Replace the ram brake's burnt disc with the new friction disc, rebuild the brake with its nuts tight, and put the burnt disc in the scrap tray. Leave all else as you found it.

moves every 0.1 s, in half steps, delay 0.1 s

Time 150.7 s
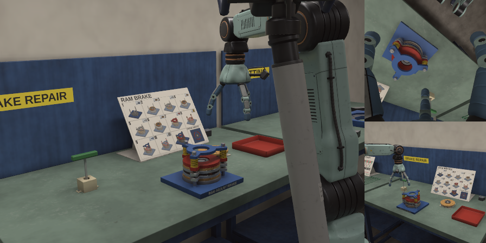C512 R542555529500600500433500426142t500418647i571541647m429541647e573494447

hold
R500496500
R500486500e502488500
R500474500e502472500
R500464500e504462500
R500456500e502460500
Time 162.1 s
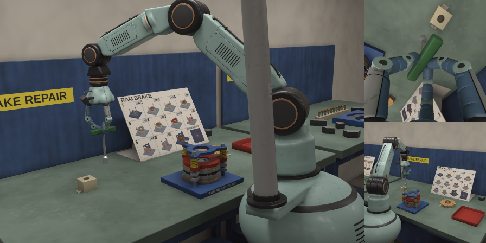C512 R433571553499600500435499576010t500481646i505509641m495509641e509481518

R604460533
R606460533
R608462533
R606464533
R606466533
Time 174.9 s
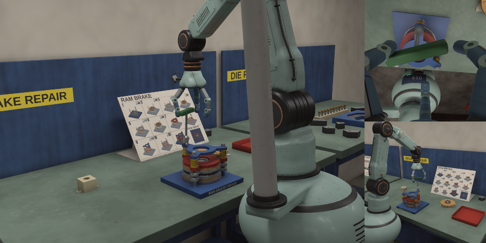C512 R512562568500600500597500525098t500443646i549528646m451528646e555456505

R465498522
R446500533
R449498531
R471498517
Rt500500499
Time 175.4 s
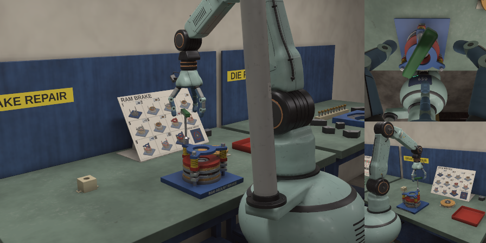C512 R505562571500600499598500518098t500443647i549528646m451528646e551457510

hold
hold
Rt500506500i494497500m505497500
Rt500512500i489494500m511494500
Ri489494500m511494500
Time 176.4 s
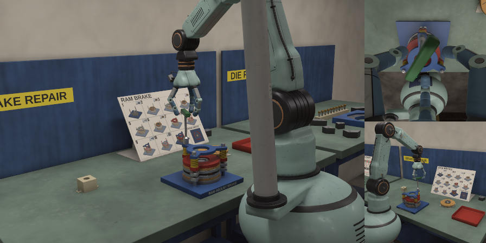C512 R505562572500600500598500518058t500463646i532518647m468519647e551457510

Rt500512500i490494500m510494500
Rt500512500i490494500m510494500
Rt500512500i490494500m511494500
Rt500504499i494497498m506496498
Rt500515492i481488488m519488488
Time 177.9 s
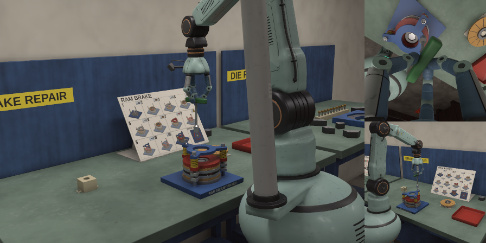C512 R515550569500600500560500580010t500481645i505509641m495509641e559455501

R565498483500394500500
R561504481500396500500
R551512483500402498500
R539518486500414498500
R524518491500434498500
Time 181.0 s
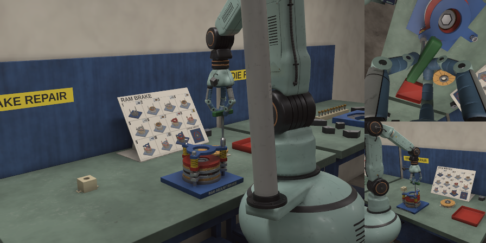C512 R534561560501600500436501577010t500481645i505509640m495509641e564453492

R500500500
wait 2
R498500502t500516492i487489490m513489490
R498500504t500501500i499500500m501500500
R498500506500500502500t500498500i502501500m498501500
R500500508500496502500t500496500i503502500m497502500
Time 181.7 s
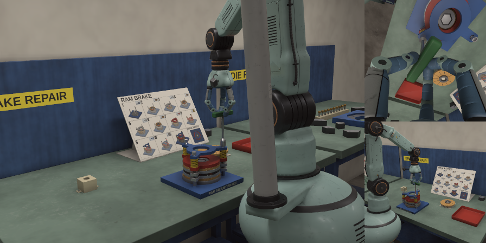C512 R534561561501600500436501577013t500479646i506510641m494510642e564453493

R509502518500476502500t500490500i511505502m488505502
R513504525500452502500t500475500i525511504m475511504
R503504518502428500500t500479500i525510504m475510504
R488502507502410500500t500489500i519507503m481507502
R482500497500408500500t500499500i510503501m490503501
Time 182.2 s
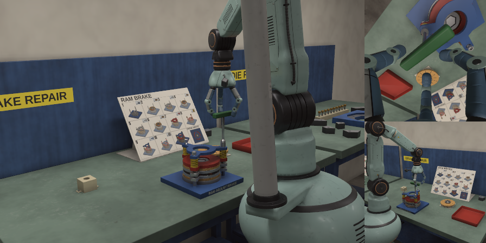C512 R535562565500600500410500543061t500456646i530520645m470520646e562454495

R486500493500412500500i505501501
R488500491500416500500
R488500493500416500500t500506500i506499501m498500500
R490502493500414500500t500504499i502492500m504497499
R492502490502420500500t500508499i495489498m510494498
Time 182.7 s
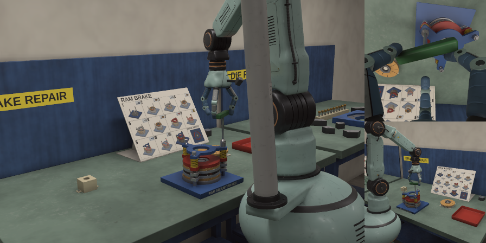C512 R531562563500600499407500464071t500452647i532525646m463521646e562454496

R494500492502450500500t500510498i491491497m512493497
Rt500507499i496497499m505497499
Ri495497500m504498500
R500500500i497498501
R494500498t500500501i498499501m501500501
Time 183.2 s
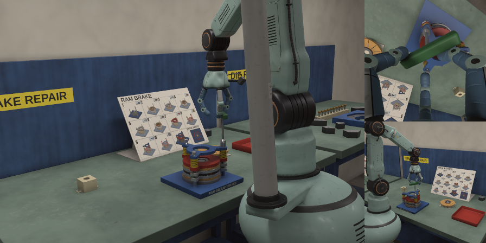C512 R530562562500600501421501438049t500462645i525515645m474515644e563454495

R458498494500512500500t500496501i506503502m494503502
R421498488500524500500t500488501i517510502m484509502
R423500474498526500500t500484500i524513501m478512501
R444500463498528502500t500486500i520511500m482510500
R476498453500528502500t500490500
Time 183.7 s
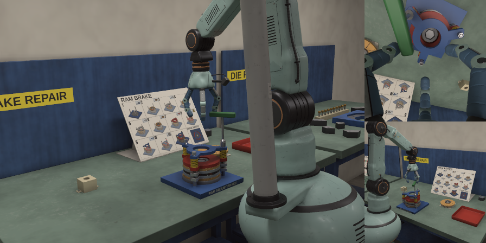C512 R516562558501600500412501452084t500447647i542524647m458524647e560454498

R501500448500528502500t500494500
R526500457500528502500
R547500474500528500500
R558500501498528500500t500500499
R559500525498528500500t500501500
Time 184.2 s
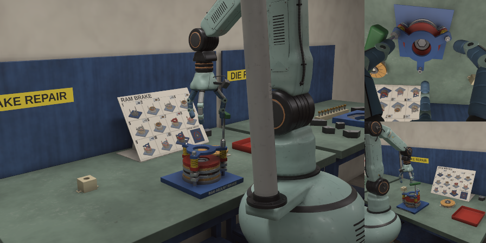C512 R520562548500600501403500477100t500440647i549528647m451528646e567453490

R547500552500528500500t500501500
R530500569500528498500
R504500576500526498500t500501500
R480500575500526498500
R459500560502528498500t500502500
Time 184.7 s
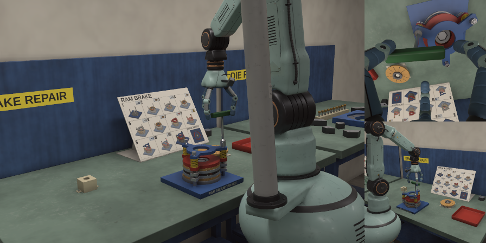C512 R528562564500600499400500503099t500441646i549528647m451528646e563454495

R444500541502528500500
R438500511502528500500
R445500487502528500500t500502501
R464500466502528502500
R486500453500528502500
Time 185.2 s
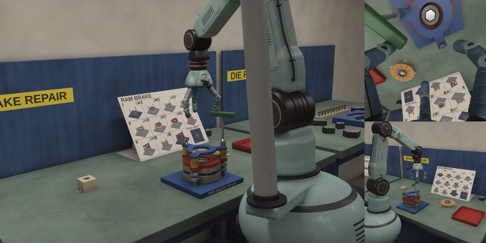C512 R514562569501600500405501530098t500443647i549528647m451528646e556456505

R515500449500528502500
R540500456500526500500
R559500477498526500500
R568500501498528500500t500499499
R567500527500528500500
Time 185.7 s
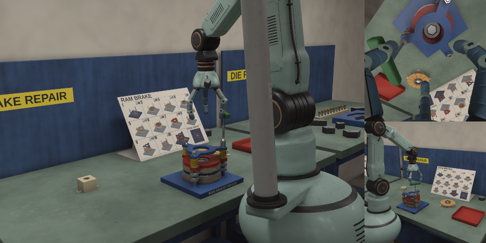C512 R523562559500600500416500554097t500444647i550528647m451528646e562454496

R559500549500528500500t500498499
R535500566500528498500
R514500575500528498500t500499500
R488502571500528498500
R467500556502528498500
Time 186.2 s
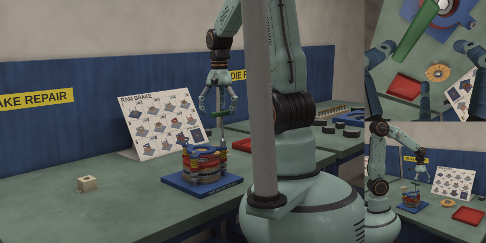C512 R533562574500600499433500574099t500442646i550528647m451528646e560454502

R451500530502528500500
R446500505502526500500
R455500478502526500500t500502501
R472500457500528500500
R499500444500528502500
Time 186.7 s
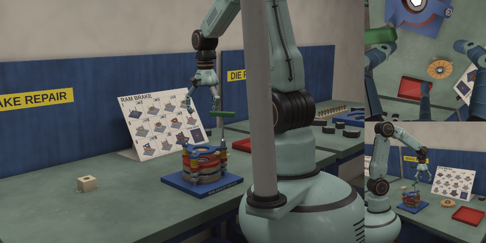C512 R521562577501600500455500589098t500443647i550528647m451528646e555456509

R523500441500528502500
R550500451500528500500
R566500469500528500500t500499499
R574500496498528500500
R575500520498528500500
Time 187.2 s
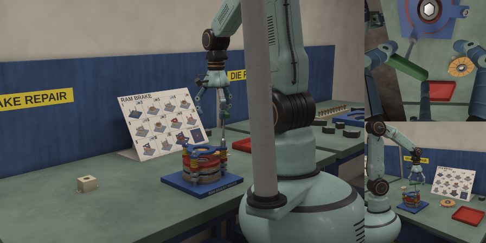C512 R532562565500600501480499598097t500444647i550528647m451528646e562454497

R560500543500528498500t500499500
R541500558500526498500t500499500
R515500565500526498500
R489500561500528498500
R466500542502528498500
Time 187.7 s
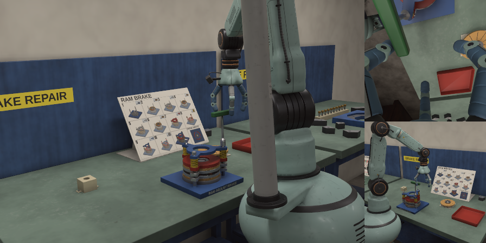C512 R543562578500600499506501600099t500442646i550528647m451528646e561455503

R453500518502528500500t500501500
R451500490502528500500
R458500466502528500500
R477500445500528502500
R499500432500526502500t500500501
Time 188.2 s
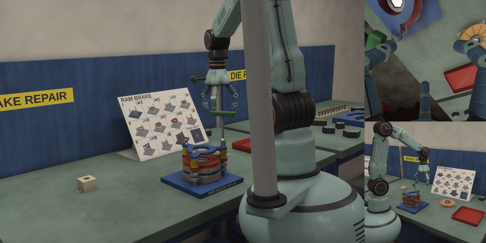C512 R532562577501600500533499594098t500443646i550528647m451528646e558456507

R527500433500528500500
R549500441500528500500
R566500463498528500500
R575500486498528500500
R569500513498528500500t500500499
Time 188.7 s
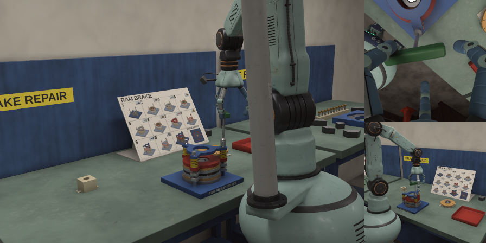C512 R543562563500600501557500582098t500443647i550528647m451528646e564453492

R558500533500526498500
R535500550500526498500
R509500556500528498500t500501500
R482500547500528498500
R461500530500528498500t500501500
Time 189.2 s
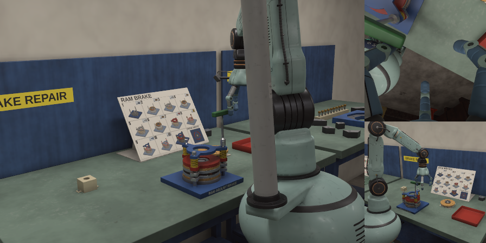C512 R553562574500600500577500564098t500443646i550528647m451528646e562454498

R448500505502528500500t500501500
R443500481502528500500
R454500454500526500500
R471500435500526502500t500499500
R496500426500528502500
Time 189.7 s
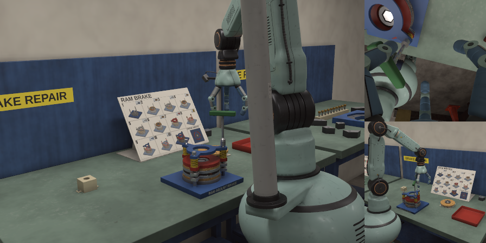C512 R540562569501600500591499542097t500444646i550528647m451528646e561454499

R520500425500528500500
R543500438500528500500t500499500
R550500459498526500500
R514500491498516500500
R467498520
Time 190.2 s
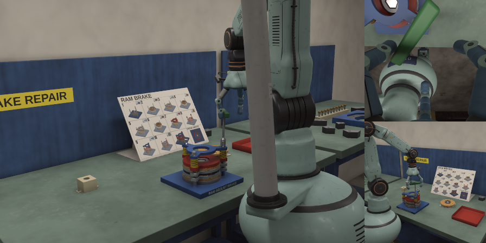C512 R548562554500600501598500518098t500443646i550528647m451528646e567453482

R446498533
R449498531
R471498517
hold
hold
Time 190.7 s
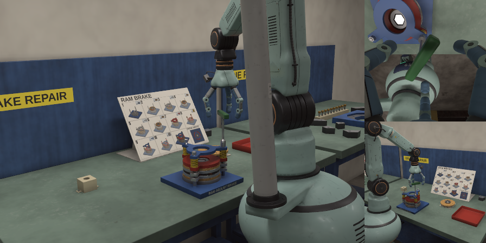C512 R537561560501600500598499518098t500443646i550528647m451528646e565453490

hold
Rt500506500i495497500m506497500
Rt500512500i490494500m511494500
Rt500511500i490494500m511494500
Rt500510500i490494500m511494500
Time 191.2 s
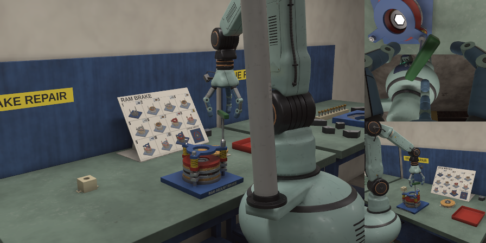C512 R537561560500600500598500518082t500451647i543525647m458524646e565453490

Rt500511500i489494500m510494500
Rt500511500i489494500m510494500
Rt500512500i489494500m510494500
Rt500512500i489494500m510494500
Rt500512500i489494500m510494500
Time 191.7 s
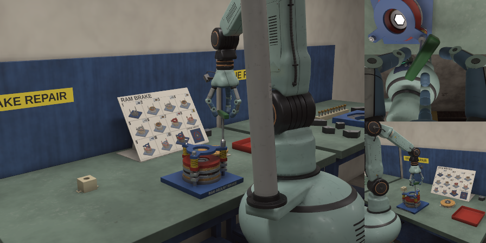C512 R537561560500600500598500518048t500468647i528516647m473516647e565453490

Rt500512500i489494500m511494500
Rt500512500i489494500m511494500
Rt500508497i489494495m511494495
Rt500519489i477485484m523486484
Rt500529480i468479471m531479472
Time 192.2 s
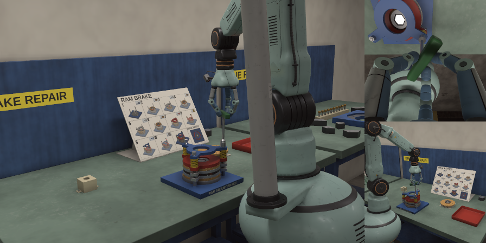C512 R537561560500600500598500518019t500480647i513510646m487510646e565453490

R500496500t500531479i475480476m525480477
R500478500500498500500t500532478i480480480m519480481
R498460498500488500500t500532478i481479480m519479481
R488454491500454500500t500531479i481478480
R471460481500416500500m518478480
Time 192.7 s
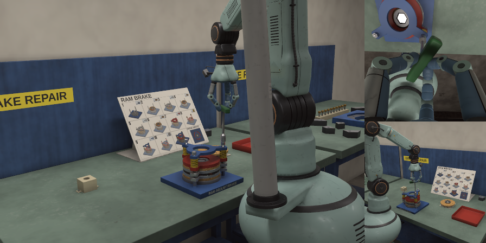C512 R537555560500600500597500526010t500481645i505509641m494509641e566453488

R457470472500398500500i482478480m518478481
R446478465500396498500i482477481
R440484461498394500500i483477481m517477482
R438490457498392500500
R438498455498394500500t500532478i484477482m515477483
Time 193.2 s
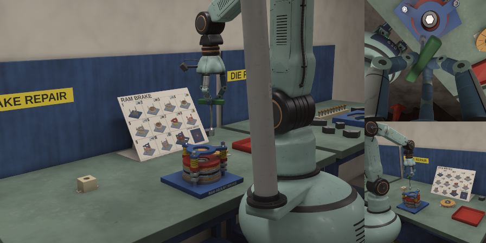C512 R523549551501600501533499594010t500480646i506508641m495508641e570453485

R440504457498396502500
R448512463498404502500
R460518470498414502500t500533477i486477483m514477483
R477520483498436500500m513477484
R490518493498458500500
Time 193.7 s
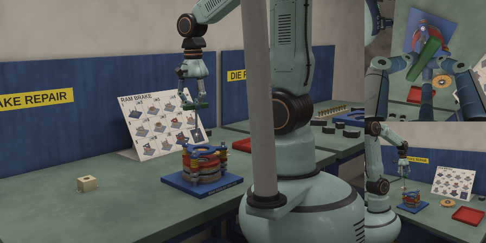C512 R509551541500600501447500585010t500480645i506507641m495508641e570453489

R496510496498478502500i487476484m512476484
hold
Rt500534476i488476485m511476485
R500498500500500500500
R498500500i490476485m510476486
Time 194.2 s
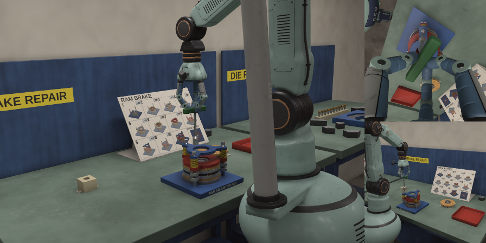C512 R508553541500600500436500577010t500480645i506507642m494507641e569453490

R496510492
R493520486i491475486m508475486
R493522488502500498500
R496516492
R498508496
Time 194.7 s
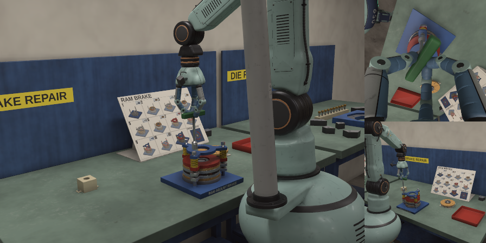C512 R507557538501600501436500577010t500479645i506507642m494507641e568453491

hold
hold
Rt500535475m508476487
hold
R498502500
R496504500500498500500
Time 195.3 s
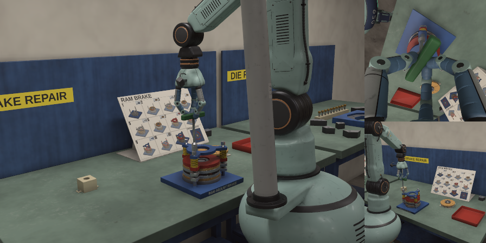C512 R507558538501600501436500577010t500479645i506507642m494507641e568453491

R498506500
R498508498500496500500t500536475i492476487
R498506498500474500500
R500502498500464500500
R502500500500516500500
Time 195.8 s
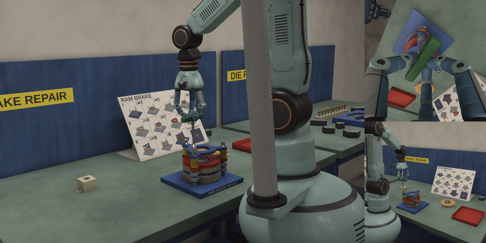C512 R506559538501600501426500568010t500479645i505507642m494506641e566453492

R502502504500568500500
R502502502500536500500
R500504498500484500500
R500506498500474500500t500536474m507476488
R500506500
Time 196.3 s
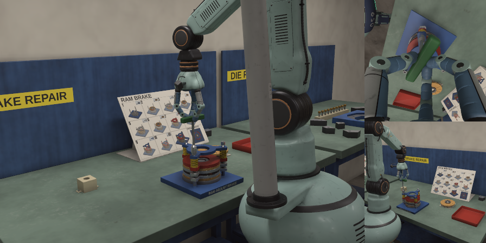C512 R506560538501600501437500577010t500479645i506506642m494507641e566453492

R500504500
hold
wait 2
R500500502t500520489i495488494m504487495
R502500504498500502500t500501500i499500500m501500500
R502500504t500498500i502501500m498501500
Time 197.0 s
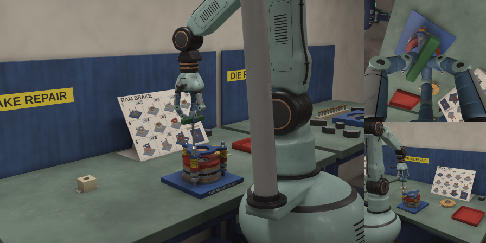C512 R506561538501600501435500576010t500479645i506506642m494507642e566453493

R504500506500496500500t500496500i504502500m496502500
R509504516500478500500t500490500i515507502m485507502
R513506525500454500500t500475500i530515503m470515503
R503504518500428500500t500480500i525512503m474512503
R488502505500410500500t500492500i516508502m483508502
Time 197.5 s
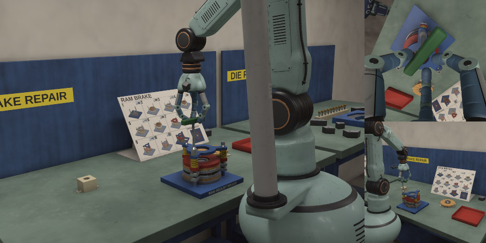C512 R508562542500600500423500563041t500465646i521514645m480514644e565453493

R484500497500408500500
R486500495500412500500i503501501
R488500493500416500500i502500500
R488500493500416500500t500505500i505498500
R488500491500414502500t500505500i500491500m504497500
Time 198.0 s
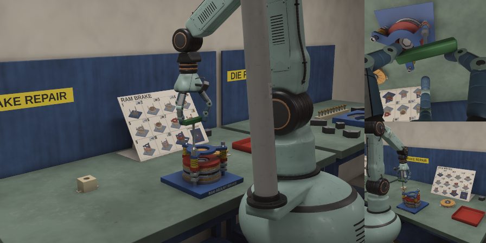C512 R505562541500600500401500487072t500451647i530526646m463522646e563453494

R490500491502420502500t500509499i494488498m510494498
R496500492502450500500t500512498i489490497m514491497
R500500496500482500500t500501500i507503501m495502501
Rt500496501m491505502
Rt500494501
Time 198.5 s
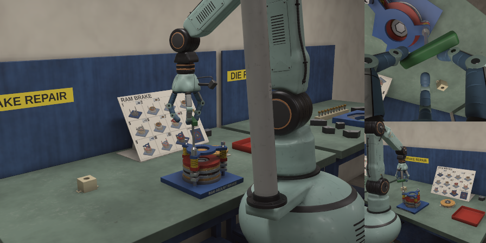C512 R503562539500600500422500438052t500461646i527516645m472516645e563453494

Rt500498500
R496500500t500498500i503502500m497502500
R466500496500510500500t500487500i512507500m487507500
R427498490500520500500m488507500
R419498478500526500500t500490500
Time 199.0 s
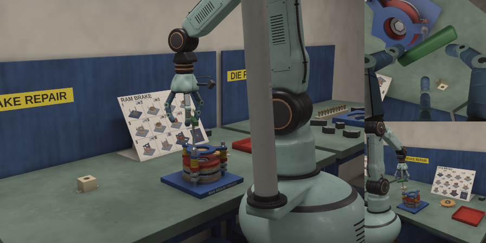C512 R500562539500600500420500440078t500452647i540523647m460523647e561454496

R436498465500528500500t500495499
R470498453500528502500
R497500448500528502500
R524500457498528502500t500501500
R543500470498528500500
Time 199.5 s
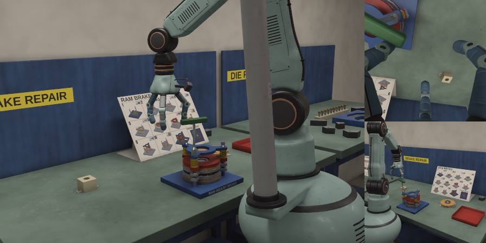C512 R487562529500600501407500463099t500440646i549528647m451528647e556454498

R556500495498528500500
R561500521500528500500t500501501
R550500546500528500500
R535500566500528498500
R508502576500528498500
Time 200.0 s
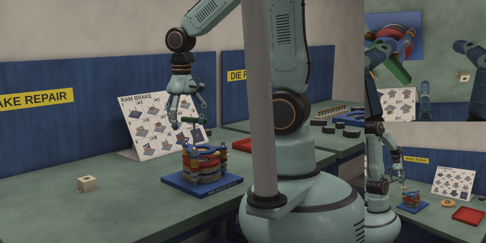C512 R501561530499600500401499489098t500443647i549528647m451528647e566453493

R484502575500528498500
R461500562500526500500
R444500545502526500500
R439500517502528500500t500501499
R444500493502528500500
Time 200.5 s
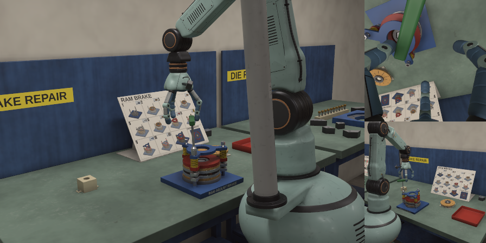C512 R495562548500600499401500516098t500442647i549528647m451528647e555455501

R460498470502528500500
R482500453500528500500
R509500449500528502500
R534500456500526502500
R557500473500526500500
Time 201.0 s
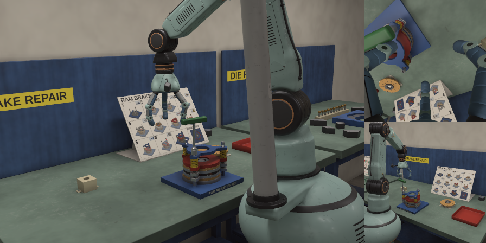C512 R487562540500600500409500541097t500444646i549528647m451528647e553455501

R570500494498528500500
R567500523498528500500t500499501
R562500545500528500500
R541500562500528498500
R518500573500528498500
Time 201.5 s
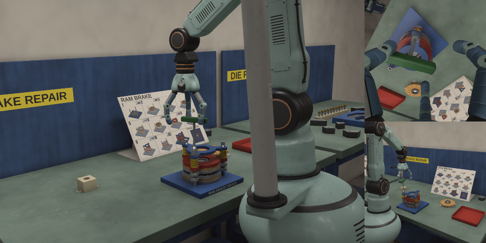C512 R504562541499600500423499564097t500443647i549528647m451528647e563453494

R492500571500526498500
R469500560502526498500
R454500534502528500500
R446500511502528500500
R453500484502528500500
